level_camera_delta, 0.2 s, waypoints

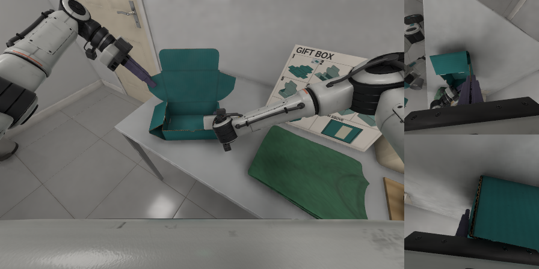R 74 458 447, 2 58 82, -100 8 -3, 14. L -195 316 478, 61 79 -3, -1 5 100, 2. Base. Head 0 54. Camera 490, 0 81 58, 100 0 0

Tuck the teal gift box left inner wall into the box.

R501501502502501499505 L502504497498501500498 B500500500 E499500
